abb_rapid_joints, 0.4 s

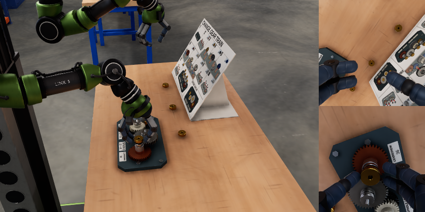R joints -23 -28 116 -27 -58 -136, 330 -159 84, -2 -1 -100, -98 22 1, 33, tips 0 -26 145, 12 24 147, -12 24 146. L joints -11 -10 131 -26 -89 -145, 418 202 252, 0 0 -100, 85 52 0, 38, tips 0 28 130, 12 -27 130, -12 -27 131. Torso joints 845. Base. Camera 327 -951 698, 8 84 -53, 99 -10 -2
T_ROB_R: MoveAbsJ [-23.3,-27.7,115.8,-26.6,-57.8,-136.0], vmax, fine, tool0;
T_ROB_R: g_MoveTo 32.9;
T_ROB_R: Set_thumb [0.0,-25.8,145.3];
T_ROB_R: Set_index [11.5,24.2,146.7];
T_ROB_R: Set_middle [-11.5,24.2,146.4];
T_ROB_L: MoveAbsJ [-11.2,-10.4,131.4,-25.7,-89.3,-144.5], vmax, fine, tool0;
T_ROB_L: g_MoveTo 37.6;
T_ROB_L: Set_thumb [0.0,27.9,129.7];
T_ROB_L: Set_index [11.5,-26.7,130.4];
T_ROB_L: Set_middle [-11.5,-26.9,130.8];
Set_torso [844.9];
Set_base [0.0,0.0,0.0];

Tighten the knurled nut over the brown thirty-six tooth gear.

T_ROB_R: MoveAbsJ [-17.5,-29.6,116.9,-11.7,-48.5,-161.9], vmax, fine, tool0;
T_ROB_R: g_MoveTo 33.2;
T_ROB_R: Set_thumb [0.0,-26.4,145.3];
T_ROB_R: Set_index [11.5,24.3,146.6];
T_ROB_R: Set_middle [-11.5,24.3,146.3];
T_ROB_L: g_MoveTo 37.3;
T_ROB_L: Set_thumb [0.0,27.6,129.9];
T_ROB_L: Set_index [11.5,-26.8,130.3];
T_ROB_L: Set_middle [-11.5,-26.9,130.6];
